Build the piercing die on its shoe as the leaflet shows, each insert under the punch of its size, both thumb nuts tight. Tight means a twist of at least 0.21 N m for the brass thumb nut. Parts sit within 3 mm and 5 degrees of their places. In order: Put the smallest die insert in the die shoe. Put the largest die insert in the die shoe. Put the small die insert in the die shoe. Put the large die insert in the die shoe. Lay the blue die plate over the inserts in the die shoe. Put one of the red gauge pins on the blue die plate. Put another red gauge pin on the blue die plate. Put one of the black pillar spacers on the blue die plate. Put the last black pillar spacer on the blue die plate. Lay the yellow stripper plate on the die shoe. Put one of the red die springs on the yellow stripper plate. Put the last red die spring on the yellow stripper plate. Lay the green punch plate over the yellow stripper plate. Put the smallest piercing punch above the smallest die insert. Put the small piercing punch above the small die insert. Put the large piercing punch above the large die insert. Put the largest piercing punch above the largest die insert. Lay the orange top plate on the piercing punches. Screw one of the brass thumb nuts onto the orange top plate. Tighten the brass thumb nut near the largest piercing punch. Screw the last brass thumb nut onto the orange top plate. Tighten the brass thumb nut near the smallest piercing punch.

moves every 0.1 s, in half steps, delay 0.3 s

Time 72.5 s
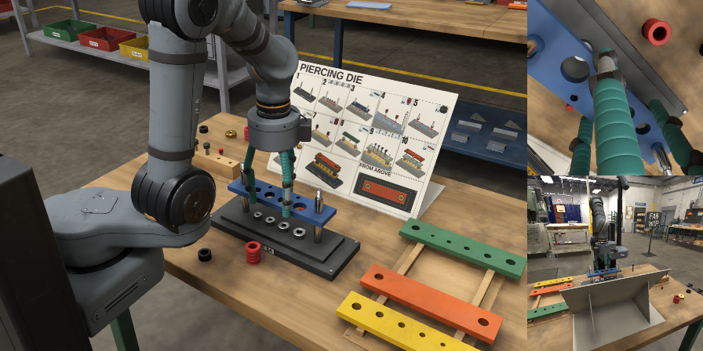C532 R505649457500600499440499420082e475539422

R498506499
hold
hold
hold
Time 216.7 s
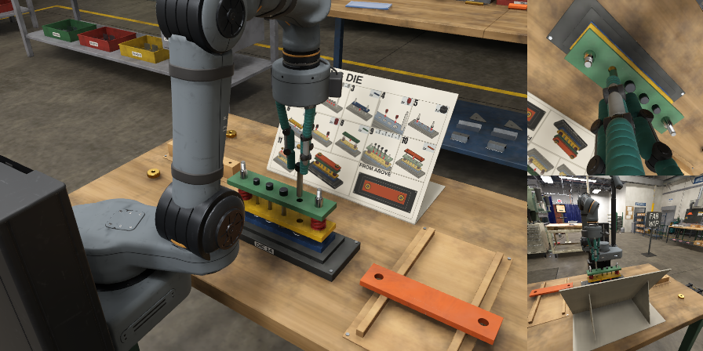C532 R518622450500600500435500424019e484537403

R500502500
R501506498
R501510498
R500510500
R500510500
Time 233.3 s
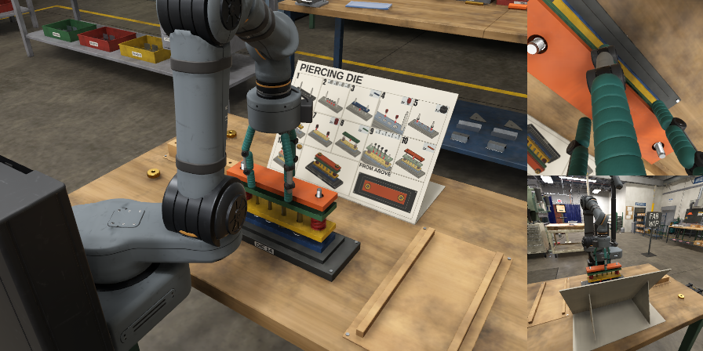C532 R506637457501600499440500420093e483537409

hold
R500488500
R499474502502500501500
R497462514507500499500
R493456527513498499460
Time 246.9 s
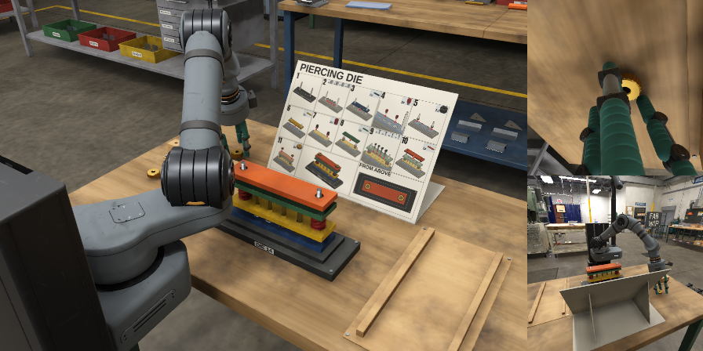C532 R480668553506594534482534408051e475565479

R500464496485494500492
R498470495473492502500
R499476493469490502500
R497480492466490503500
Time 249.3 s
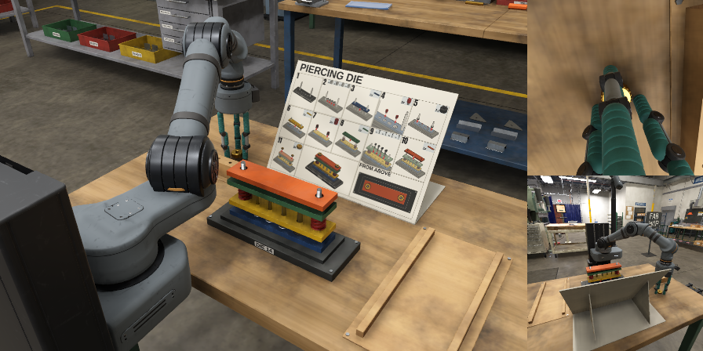C532 R480670550500600500492500400043e473576495

hold
hold
hold
hold
hold
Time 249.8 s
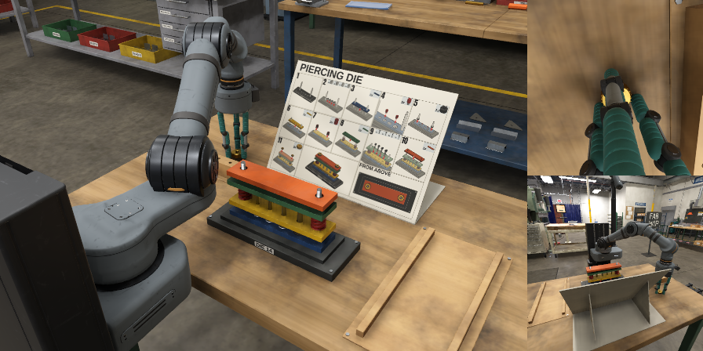C532 R480670550500600500492500400033e473576495

hold
R500490500
R502476494500498500500
R513464475500484500500
R522458453500470500500
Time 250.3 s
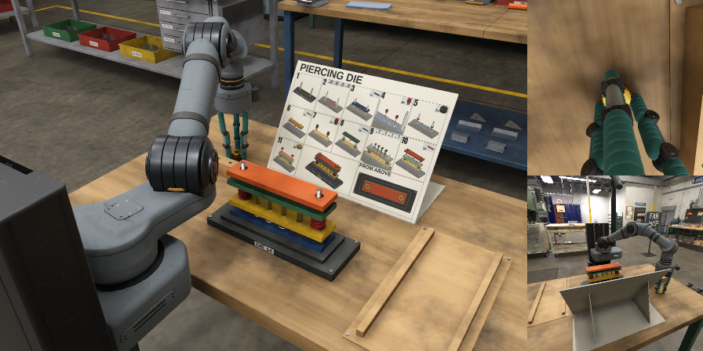C532 R480670550500600500492500400032e473576495

R533458431500456500500
R539460416498446499500
R539462410498442499500
R540462408497440501500
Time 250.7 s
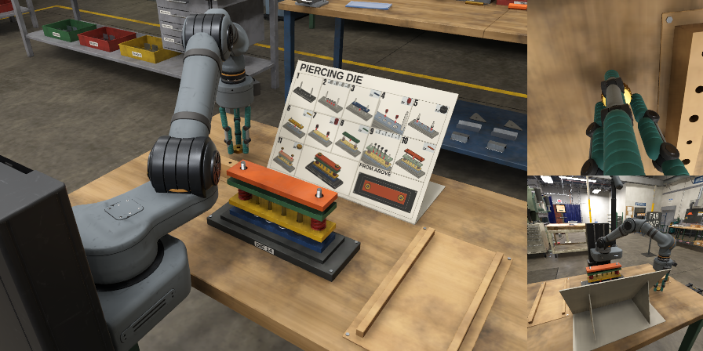C532 R482663545500600501504501400032e475569489

R540462408497440501500
R539462410497440501500
R539462410496440498500
R541462411496442498500
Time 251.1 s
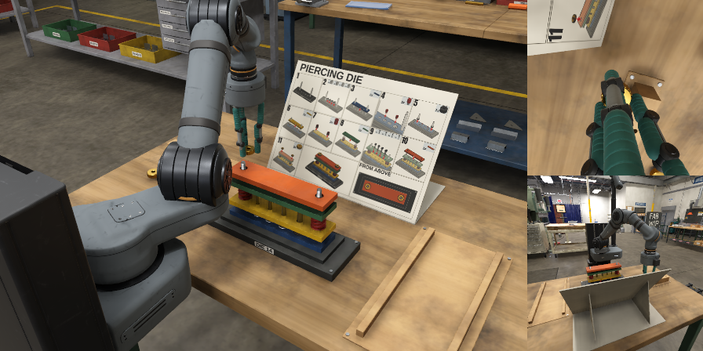C532 R490655527500600501545501411032e481557472

R542460409496442498500
R542460409497440501500
R540462408497440501500
R539462410498440499500
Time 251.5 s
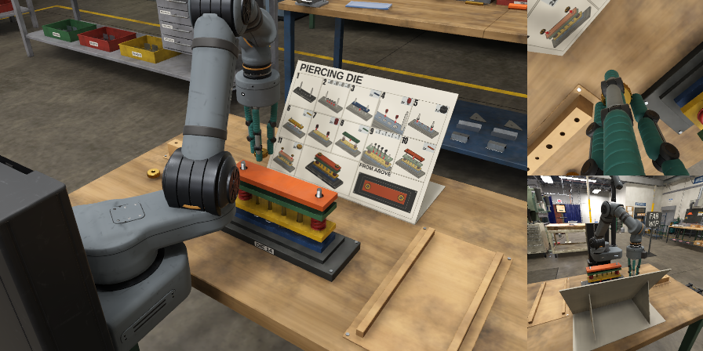C532 R499646507501600501579500439032e485548454

R539462410496440498500
R542464409496440498500
R542466409498440499500
R543468407498440499500
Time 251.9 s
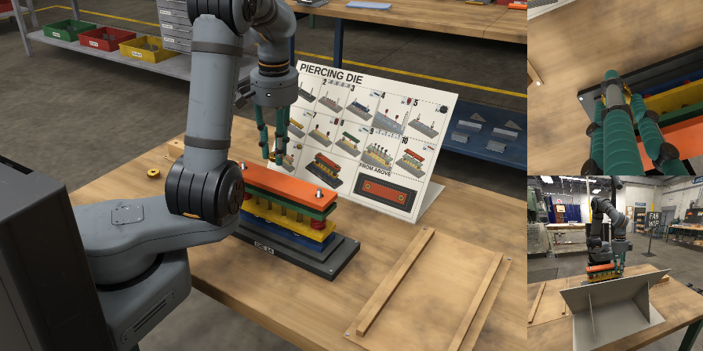C532 R508638488500600502598500480032e487542436

R543472405496440498500
R544476408496440498500
R540480415498442499500
R536486424497450501500
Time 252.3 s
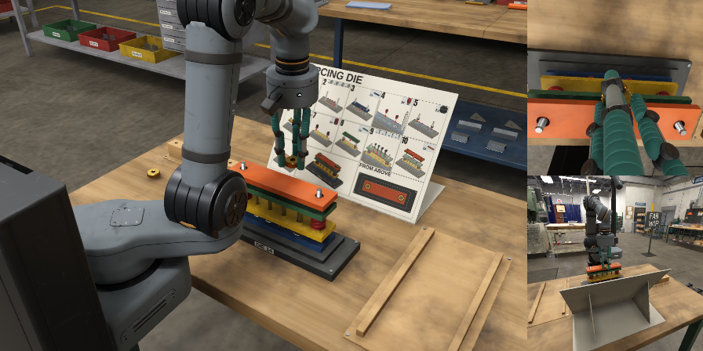C532 R516630468500600501597500525032e487539419

R525492445498464499500
R516496467498478499500
R508498486
R503498497498498499500
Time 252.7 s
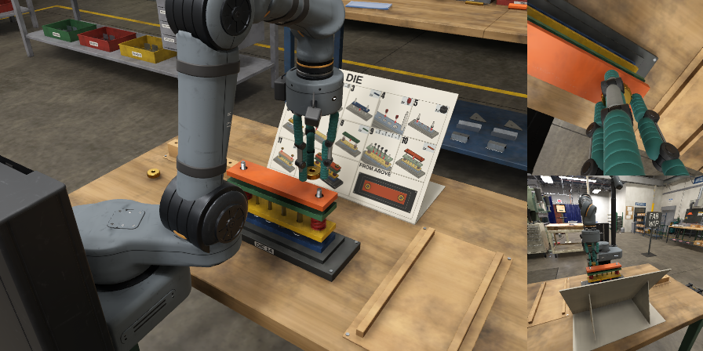C532 R524626449500600501578500562032e486538406

hold
hold
hold
R500504500
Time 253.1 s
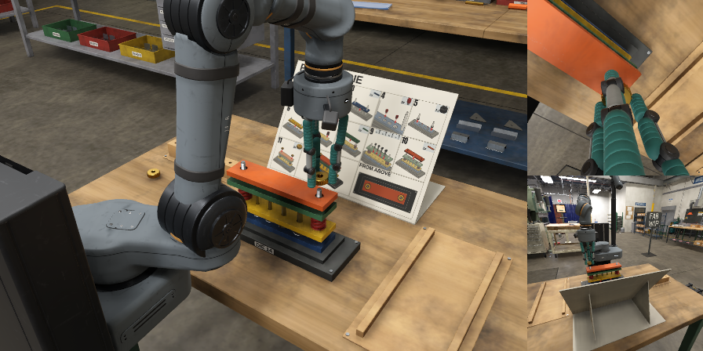C532 R526626445500600500572500570032e486538404

R499508502
R499510502
R500510500
R498510499
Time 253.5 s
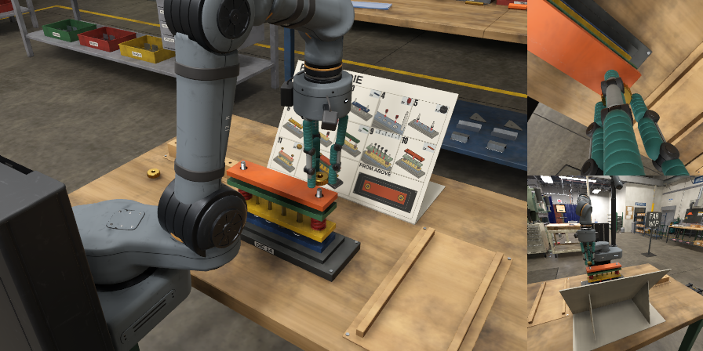C532 R526626445500600500572500570032e486538404

R500510500
R500510500
R500510500
R500510500
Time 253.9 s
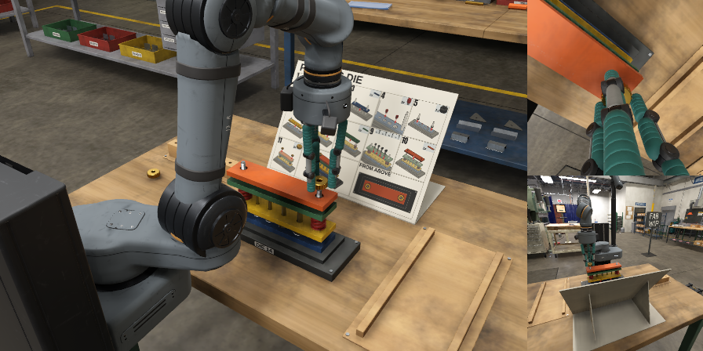C532 R526628445500600500572500570032e487538405

R500510500
R500510500
R500510500
R499510502
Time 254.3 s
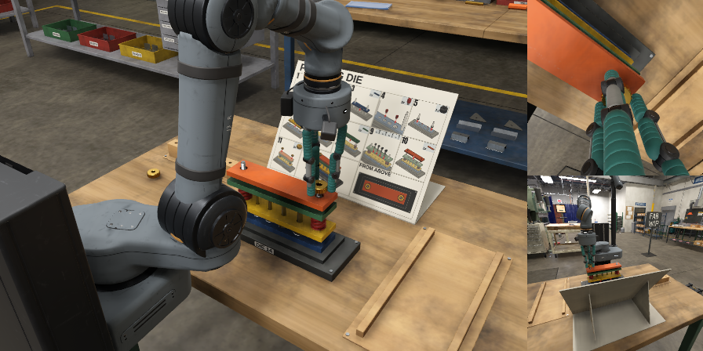C532 R526631445500600500572500570032e487538405

R500500500
hold
hold
hold
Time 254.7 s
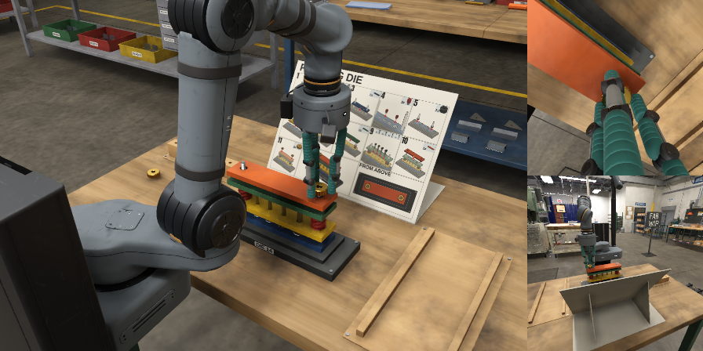C532 R526632445500600500572500570032e487538405

hold
hold
R499500502500522500500
R499500502500548500500
R499500502501578503500
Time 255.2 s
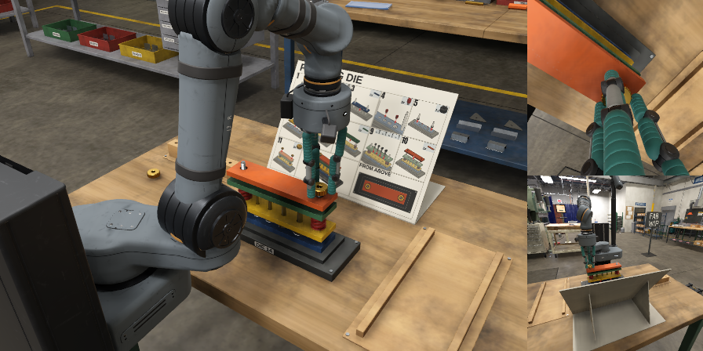C532 R526632445500600500572500570032e487538405

R499500502501600503500
R499500502502612501500
R499500502502614501500
R499500502502614501500
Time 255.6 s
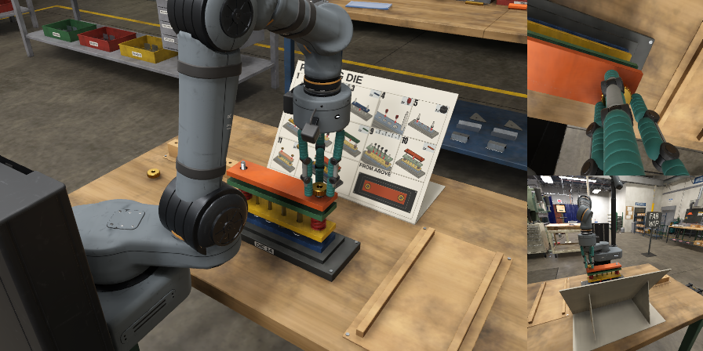C532 R526632445500600500595500532032e487538406

R499500502502614501500
R500500500502614501500
R500500500502614501500
R500500500502614501500e495500502
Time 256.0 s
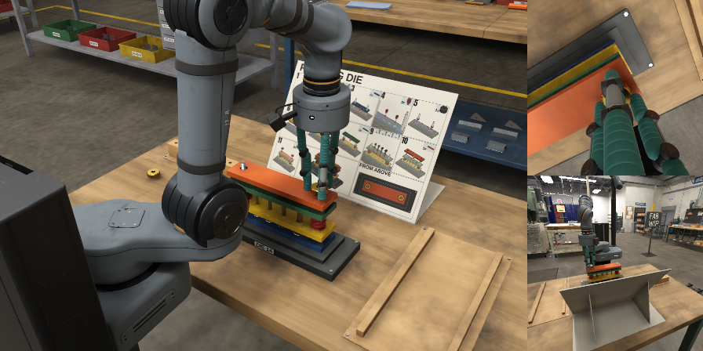C532 R526632445500600499587499450032e485537408

R500500500502616501500
R500500500502616501500
R500500500503614499500
R500500500503614499500
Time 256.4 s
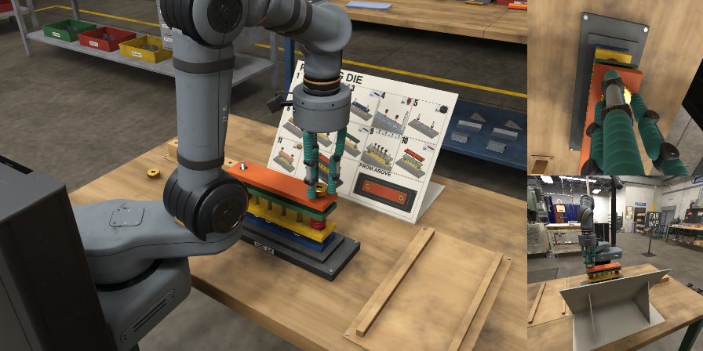C532 R526632445500600499519499402032e484537410

R500500500502614501500
R500500500502614501500
R500500500500614500500
R500500500500614500500e494498515
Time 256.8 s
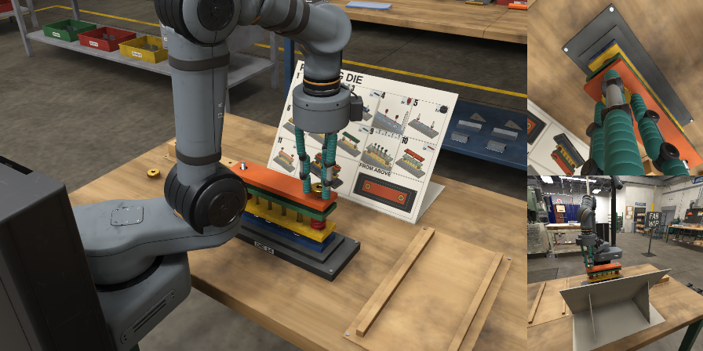C532 R526632445500600500437500422032e482537412

R500500500502614501500
R501500498502614501500
R501500498499610502500
R501500498499594502500
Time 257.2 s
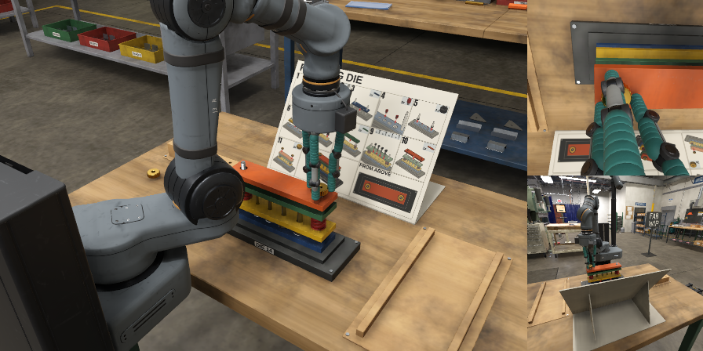C532 R526632445501600500400501496032e479537416

R501500498500572500500
R501500498500540500500
hold
hold
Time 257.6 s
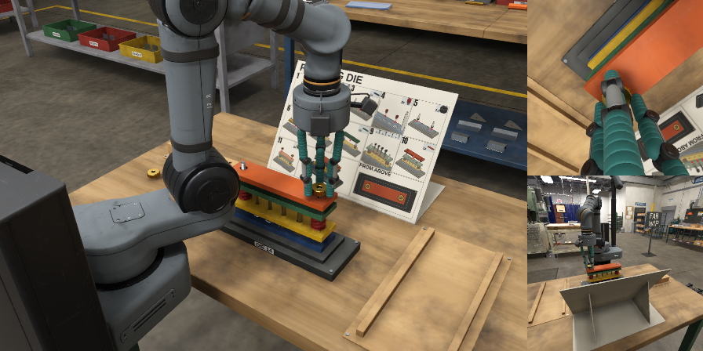C532 R526632445500600500425500566032e477537420

R501500498500488500515
R501500498500468500508
R501500498500434500500
R499500502500404500500
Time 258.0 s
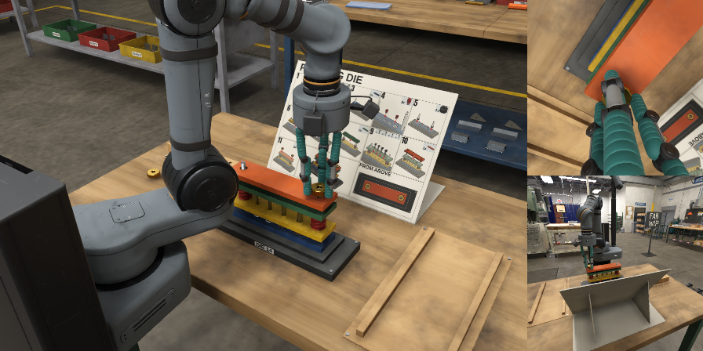C532 R526632445500600500432500573032e477537421

R499500502500390500500e513502475
R500500500500386500500
R501500498500386500500
R500500500500388500500
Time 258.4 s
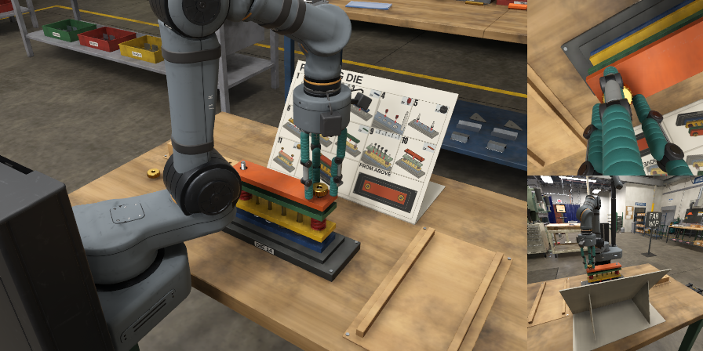C532 R526632445500600500404500527040e478537419

R499500502500388500500
R499500502500388500500
R500500500500388500500
R500500500500388500500
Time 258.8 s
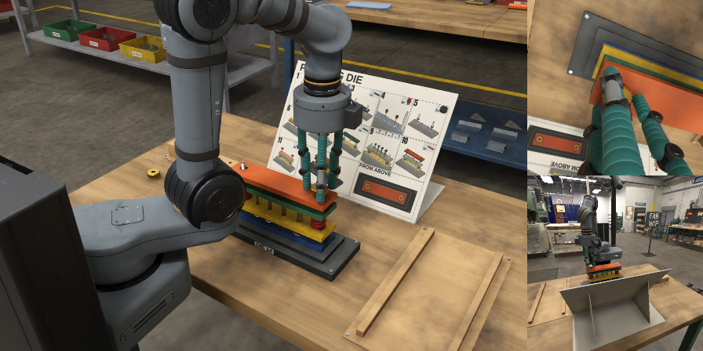C532 R526632445500600499417500445040e481537415

R500500500500386500500
R500500500500386500500
R500500500500388500500
R500500500500388500500
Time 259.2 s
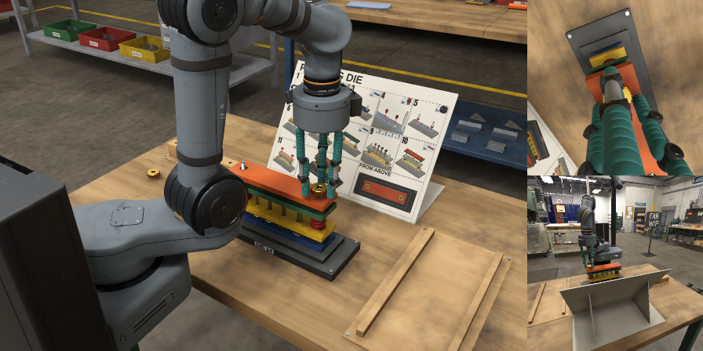C532 R526632445500600499486499401040e483537412

R500500500500388500500
R500500500500388500500
R500500500500388500500
R500500500500386500500
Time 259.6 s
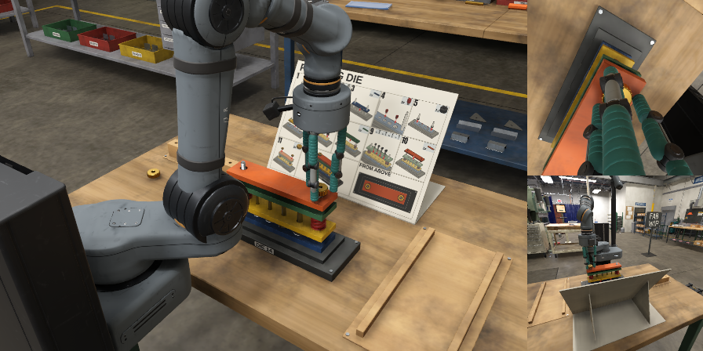C532 R526632445500600500566500425040e484537409

R500500500500386500500
R500500500500388500500
R500500500501388498500
R500500500501390498500
